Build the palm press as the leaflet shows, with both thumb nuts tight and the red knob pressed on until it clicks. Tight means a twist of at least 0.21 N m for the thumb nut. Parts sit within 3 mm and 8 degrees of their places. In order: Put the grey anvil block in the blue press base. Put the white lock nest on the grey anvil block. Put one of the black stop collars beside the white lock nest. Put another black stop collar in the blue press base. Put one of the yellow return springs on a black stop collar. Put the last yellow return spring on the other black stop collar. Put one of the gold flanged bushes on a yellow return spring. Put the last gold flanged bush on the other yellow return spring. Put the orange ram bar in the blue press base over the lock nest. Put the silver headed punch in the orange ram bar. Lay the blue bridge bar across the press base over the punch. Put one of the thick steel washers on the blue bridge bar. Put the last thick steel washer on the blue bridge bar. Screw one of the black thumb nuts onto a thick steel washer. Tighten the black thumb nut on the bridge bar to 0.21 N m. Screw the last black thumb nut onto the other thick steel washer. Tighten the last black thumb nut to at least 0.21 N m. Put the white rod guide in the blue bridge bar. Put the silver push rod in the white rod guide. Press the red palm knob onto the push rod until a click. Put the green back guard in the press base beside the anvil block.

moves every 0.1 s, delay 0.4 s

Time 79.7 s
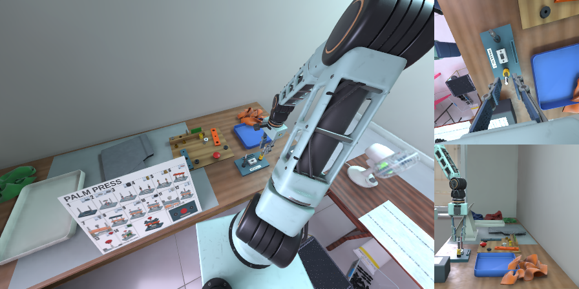C551 R565651370501600501459500591031e557516311

R479473510499505500500
R470485515500508500500
R466496518500511501500
R464503518500513501500
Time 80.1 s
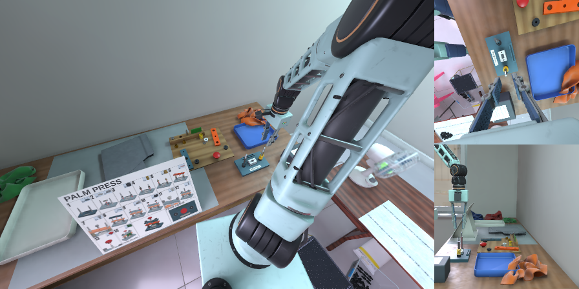C551 R563635371501600501460500592031e552510301

R465506518500514500500
R465506518500515500500
R467505518500516500500
R467505517500516500500
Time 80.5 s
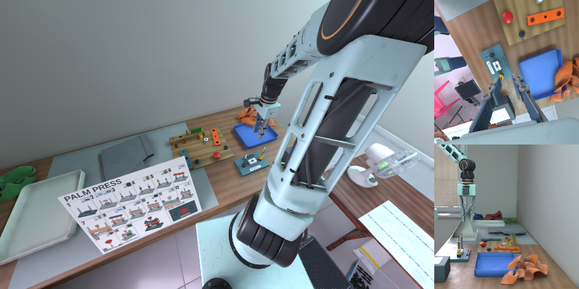C551 R552629376500600500470500595031e547508301

R465505518501517501500
R465506518501518501500
R466506517500518500500
R466505517500518500500
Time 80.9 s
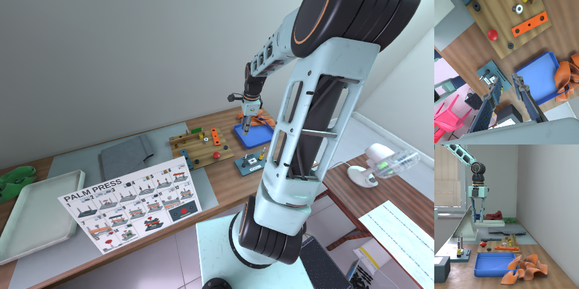C551 R537631384501600500493500600031e542511309

R466504516501519500500
R465504515501519500500
R465505515500519500500
R465505517500519501500
